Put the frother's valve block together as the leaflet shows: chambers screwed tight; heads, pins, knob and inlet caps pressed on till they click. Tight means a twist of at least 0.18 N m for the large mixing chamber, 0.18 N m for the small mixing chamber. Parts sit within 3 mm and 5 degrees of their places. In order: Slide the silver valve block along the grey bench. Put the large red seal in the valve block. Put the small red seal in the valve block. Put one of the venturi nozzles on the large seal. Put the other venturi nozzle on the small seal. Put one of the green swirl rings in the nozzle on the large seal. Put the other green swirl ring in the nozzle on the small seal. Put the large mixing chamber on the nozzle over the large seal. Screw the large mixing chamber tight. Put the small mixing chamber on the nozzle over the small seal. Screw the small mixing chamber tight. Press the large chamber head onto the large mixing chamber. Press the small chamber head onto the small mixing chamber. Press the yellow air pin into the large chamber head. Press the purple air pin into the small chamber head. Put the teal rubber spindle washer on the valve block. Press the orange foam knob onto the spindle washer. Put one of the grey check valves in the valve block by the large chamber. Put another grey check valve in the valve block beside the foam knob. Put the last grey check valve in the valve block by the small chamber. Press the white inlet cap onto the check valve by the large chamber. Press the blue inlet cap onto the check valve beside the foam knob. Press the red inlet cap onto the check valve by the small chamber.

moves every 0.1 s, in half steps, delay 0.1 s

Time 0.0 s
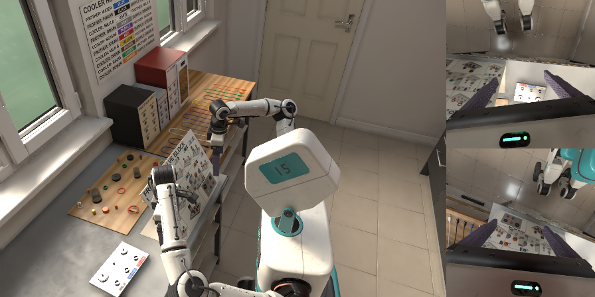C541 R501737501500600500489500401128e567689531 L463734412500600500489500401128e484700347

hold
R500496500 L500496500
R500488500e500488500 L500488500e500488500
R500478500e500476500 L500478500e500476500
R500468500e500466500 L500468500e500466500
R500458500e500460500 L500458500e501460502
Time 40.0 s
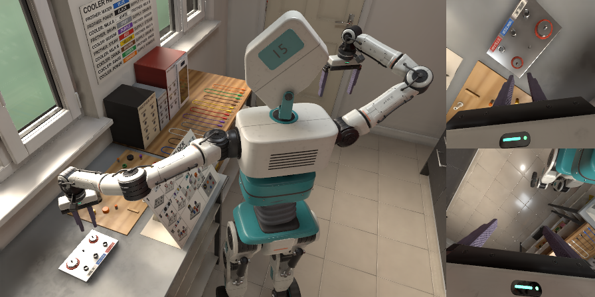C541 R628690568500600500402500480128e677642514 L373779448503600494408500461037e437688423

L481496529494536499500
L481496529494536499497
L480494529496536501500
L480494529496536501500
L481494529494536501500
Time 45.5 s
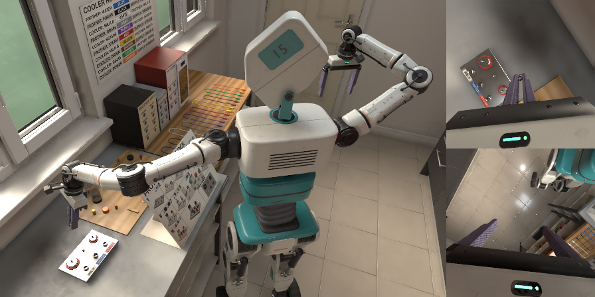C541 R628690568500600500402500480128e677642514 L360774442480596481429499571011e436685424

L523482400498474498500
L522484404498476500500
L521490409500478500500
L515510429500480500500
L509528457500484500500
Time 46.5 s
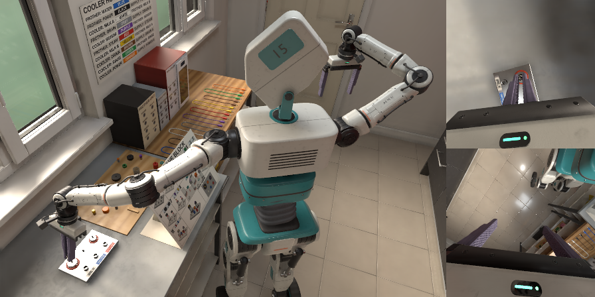C541 R628690568500600500402500480128e677642514 L367776412487596475412500548011e445685414

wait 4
L500502500
L500502502
L499504504
L500508502
L500512500
L500512500
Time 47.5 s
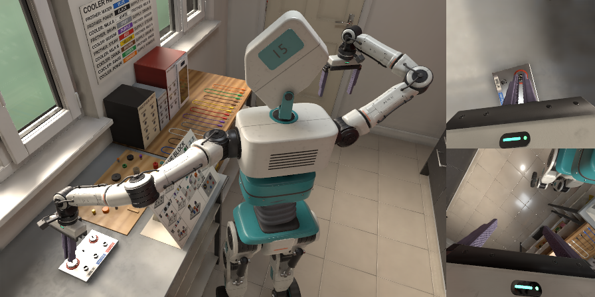C541 R628690568500600500402500480128e677642514 L367778412487596475412500548011e445686414

L500510500
L500510500
L500512500
L500512500
L498510500
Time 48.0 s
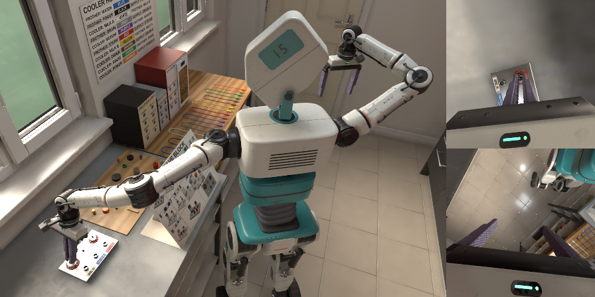C541 R628690568500600500402500480128e677642514 L367781412487596475412500548011e444687415

hold
L500500500
hold
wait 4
L500500500500500500515
L500500498502500500511
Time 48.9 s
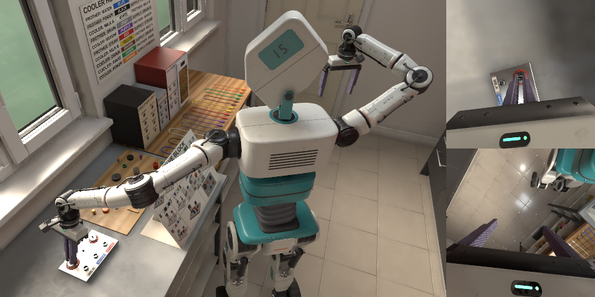C541 R628690568500600500402500480128e677642514 L367782412487596475412500548011e444688415

hold
hold
hold
L500490502
L503474506500498500500
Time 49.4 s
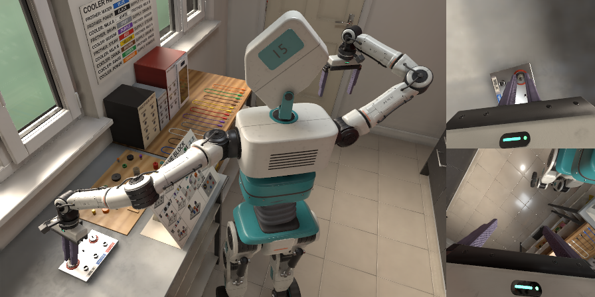C541 R628690568500600500402500480128e677642514 L367782412487596476412500548022e444688415

L517468526502496500500
L537474556504492498504
L550482574503488496500
L553492584506488497500
L555498586508486497500
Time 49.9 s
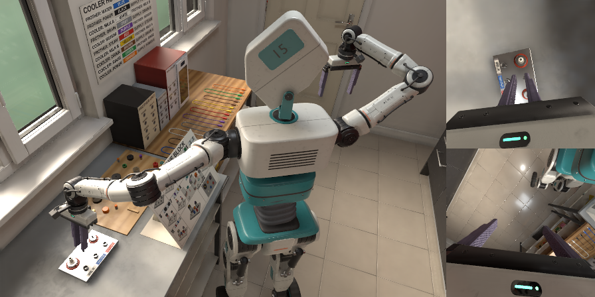C541 R628690568500600500402500480128e677642514 L376775425490597478409500542026e447682413

L557498585509484495500
L557498585509482495500e500502500
L558498587509482495500e496508502
L558498587510482497500e496506502
L555500586510482497503
